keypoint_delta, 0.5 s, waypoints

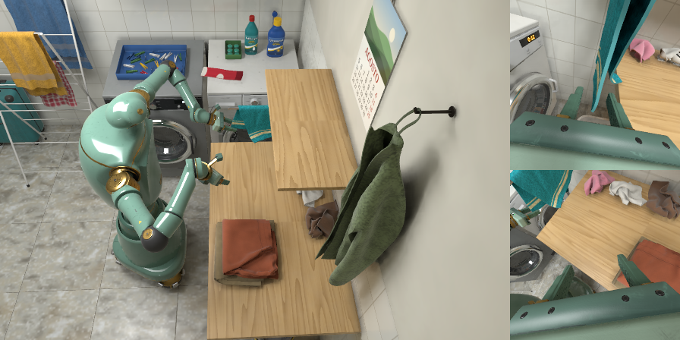R -108 1309 956, 39 81 43, 75 0 -67, 80. L -64 1549 1476, 90 42 5, 6 0 -100, 44. Base. Camera 2450, 3 80 60, 100 -3 0

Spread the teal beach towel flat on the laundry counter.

R500500500 L501500501499500520501500481
